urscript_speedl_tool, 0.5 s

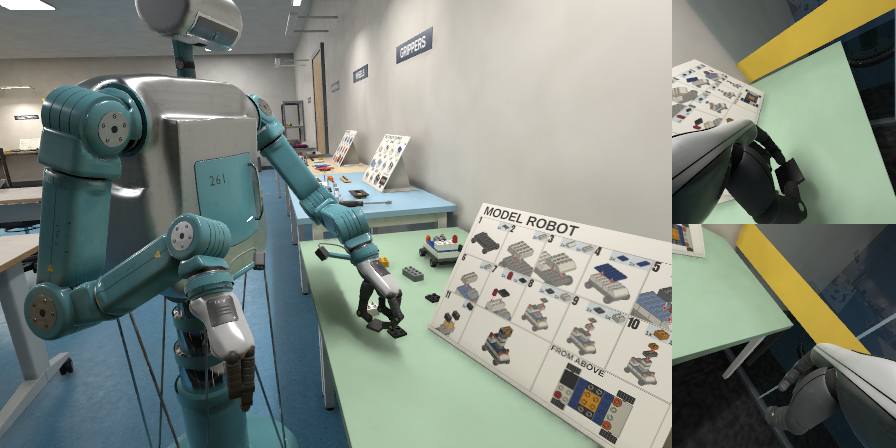R -146 356 445, 0 100 0, 44 0 -90, 15, tips 15 26 124, 15 68 125, 7 44 74. L 70 416 700, -9 99 -12, -74 2 68, 17, tips 17 -21 107, 18 -63 109, 7 -44 64. Base. Camera 458, -1 27 96, 100 4 0

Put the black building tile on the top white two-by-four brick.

speedl(in_tool([0.000, 0.000, 0.000, 0.00, 0.00, 0.00]), a=5) # right
rq_move(217) # right
set_thumb([0.000, 0.000, 0.000]) # right
set_index([0.000, 0.000, 0.000]) # right
set_middle([0.000, 0.000, 0.000]) # right
speedl(in_tool([-0.213, 0.091, -0.055, -0.04, -0.16, 0.32]), a=5) # left
rq_move(249) # left
set_thumb([0.000, 0.000, 0.000]) # left
set_index([0.000, 0.000, 0.000]) # left
set_middle([0.000, 0.000, 0.000]) # left
set_base([0.000, 0.000, 0.000])
